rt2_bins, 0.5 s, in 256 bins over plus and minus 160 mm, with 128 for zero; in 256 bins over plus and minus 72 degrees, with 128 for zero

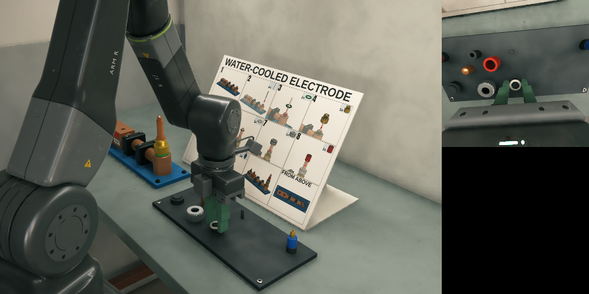R 417 7 31, 0 0 -100, -16 -99 0, 26. Base. Camera -155 -508 555, 68 60 -42, 66 -75 0

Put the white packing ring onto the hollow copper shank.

0 129 131 144 128 128 128 255 128 128 128
